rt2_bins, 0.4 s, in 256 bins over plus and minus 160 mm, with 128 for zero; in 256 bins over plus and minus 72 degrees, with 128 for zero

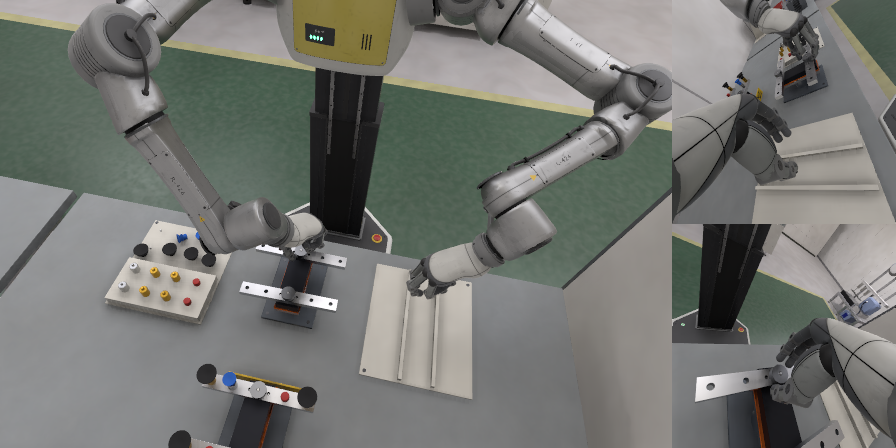R 496 3 104, 0 0 -100, -79 62 0, 36, tips 14 24 134, 26 77 136, 6 77 135, -11 43 71. L 540 295 134, 0 0 -100, -37 93 0, 40, tips 14 -23 134, 26 -79 135, 7 -79 135, -11 -43 71. Base. Camera 968 138 860, -59 -8 -80, -20 98 5

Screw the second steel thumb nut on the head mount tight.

0 128 128 127 128 128 128 194 129 133 128 128 121 128 128 123 128 128 128 128 128 128 128 128 128 128 158 128 128 128 128 128 128 128 128 128 128 128 128 128 128 128
